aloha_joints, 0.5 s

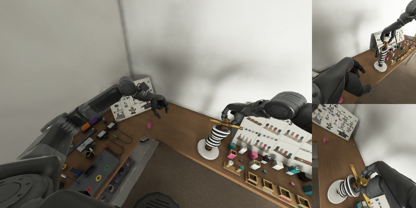R joints 89 62 -89 107 76 -56 22, 495 -243 1080, 0 0 -100, 89 46 -1, 17, tips 13 30 125, 25 62 126, 6 62 125, -10 40 61, -21 39 55. L joints 54 45 -46 110 84 -67 31, 434 82 1107, -28 -47 -84, -86 52 0, 23, tips 15 -21 125, 15 -73 126, 6 -43 74, -10 -40 66, -21 -39 60. Torso joints 396. Base. Head 15 42. Camera 73 21 1495, 72 20 -66, 26 -97 0
[0.951, 0.789, -0.795, 1.919, 1.468, -1.171, 0.549, 0.23, 0.015, -0.021, 0.125, 0.015, -0.073, 0.126, 0.006, -0.043, 0.074, -0.010, -0.040, 0.066, -0.021, -0.039, 0.060, 1.555, 1.082, -1.552, 1.874, 1.334, -0.975, 0.387, 0.18, 0.013, 0.030, 0.125, 0.025, 0.062, 0.126, 0.006, 0.062, 0.125, -0.010, 0.040, 0.061, -0.021, 0.039, 0.055, 0.396, 0.000, 0.000, 0.000, 0.264, 0.724]

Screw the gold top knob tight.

[0.950, 0.788, -0.796, 1.916, 1.468, -1.170, 0.547, 0.24, 0.015, -0.020, 0.125, 0.015, -0.072, 0.126, 0.006, -0.043, 0.074, -0.010, -0.040, 0.066, -0.021, -0.039, 0.060, 1.552, 0.869, -1.545, 1.946, 0.918, -1.589, 1.571, 0.02, 0.018, 0.052, 0.118, 0.022, 0.050, 0.122, 0.005, 0.053, 0.122, -0.010, 0.041, 0.057, -0.021, 0.039, 0.053, 0.396, 0.000, 0.000, 0.000, 0.266, 0.724]
